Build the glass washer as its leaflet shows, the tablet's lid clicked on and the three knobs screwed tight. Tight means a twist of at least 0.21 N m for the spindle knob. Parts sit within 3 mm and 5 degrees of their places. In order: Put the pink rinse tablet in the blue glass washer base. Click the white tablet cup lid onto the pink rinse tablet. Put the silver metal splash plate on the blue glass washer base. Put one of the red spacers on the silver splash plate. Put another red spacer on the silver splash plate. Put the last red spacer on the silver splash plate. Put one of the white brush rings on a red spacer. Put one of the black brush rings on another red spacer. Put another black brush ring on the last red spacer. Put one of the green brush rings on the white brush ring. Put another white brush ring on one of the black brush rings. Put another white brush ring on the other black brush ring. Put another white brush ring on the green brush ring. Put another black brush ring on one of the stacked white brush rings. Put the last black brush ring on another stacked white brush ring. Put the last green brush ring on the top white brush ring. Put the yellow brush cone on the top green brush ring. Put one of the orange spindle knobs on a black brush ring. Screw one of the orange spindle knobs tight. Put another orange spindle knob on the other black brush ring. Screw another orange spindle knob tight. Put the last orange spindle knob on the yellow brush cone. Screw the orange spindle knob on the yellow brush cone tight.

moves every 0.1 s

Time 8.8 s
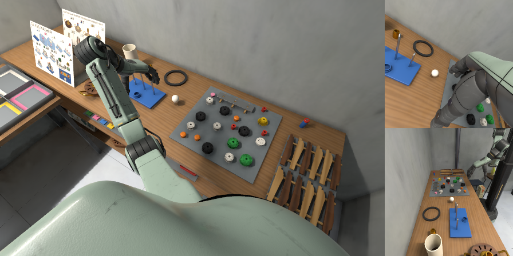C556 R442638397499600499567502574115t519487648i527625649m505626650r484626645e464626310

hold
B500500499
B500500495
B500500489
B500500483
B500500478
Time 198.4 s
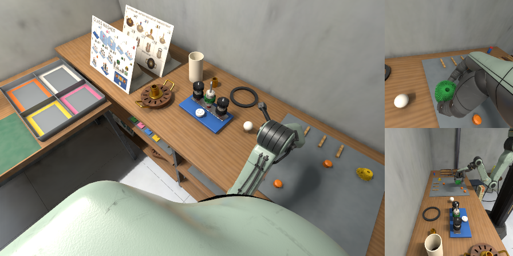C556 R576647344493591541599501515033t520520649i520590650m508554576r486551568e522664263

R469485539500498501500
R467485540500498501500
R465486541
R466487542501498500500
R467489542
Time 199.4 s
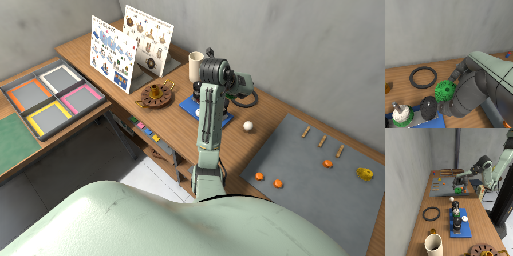C556 R539634390491591541599502517033t520520649i520590650m508554576r486551568e512650299

R469495543501502500500
R469497541501502500500
R470498539501503500500
R475500532501503500500
R482502521500502500500
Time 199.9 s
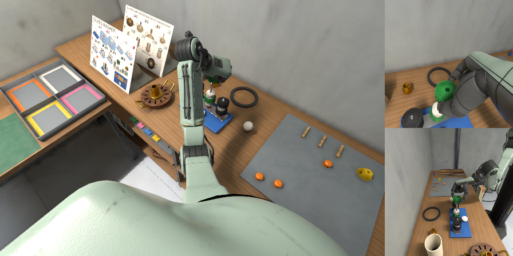C556 R524633409494591541599502511033t520520649i520590650m508554576r486551568e502638312

R491502510
hold
hold
R501499500501500501500
hold
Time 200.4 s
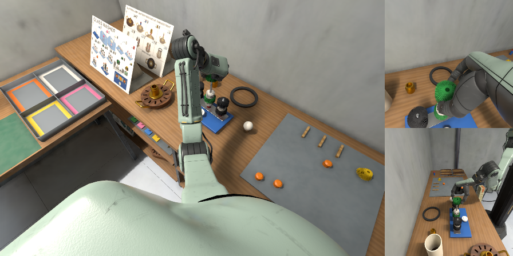C556 R521633412494591541599502511033t520520649i520590650m508554576r486551568e501637314

R501503500
R501509499
R501514499
R501515499
R500519500
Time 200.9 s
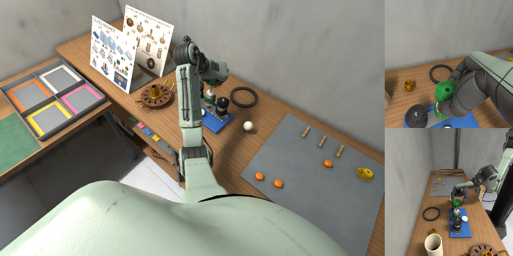C556 R522640412493591542599502511033t520520649i520590650m508554576r486551568e501639311

R500528499
R501532499
R501529500
R500522501t501508499i501492499
R500512500t500501500i500501500
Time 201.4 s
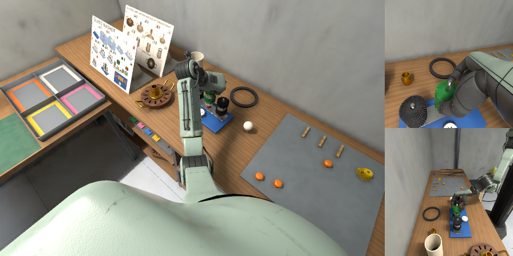C556 R522654412493591541599502511033t519520649i520590650m508554576r486551568e502645305

R501503500t501500500
Rt500499500i500501500
Ri500501500
Rt500499500
R500500500t500496500i500505500m500500501r500500501
